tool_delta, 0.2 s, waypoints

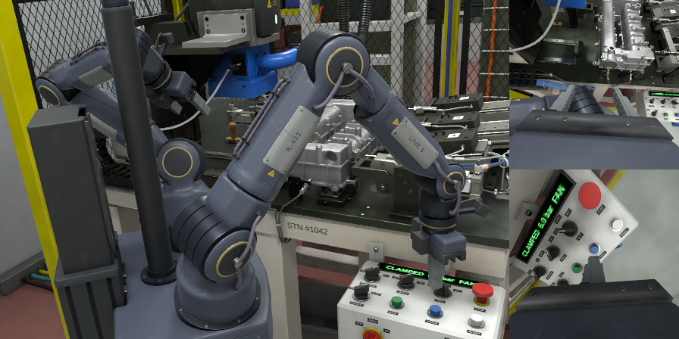R 305 590 856, 0 100 0, 27 0 -96, 0. L -170 270 1134, 36 71 60, 86 0 -52, 72. Camera 1451, -3 35 93, 100 9 0

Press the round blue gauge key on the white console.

R500500500 L500500501500500500500
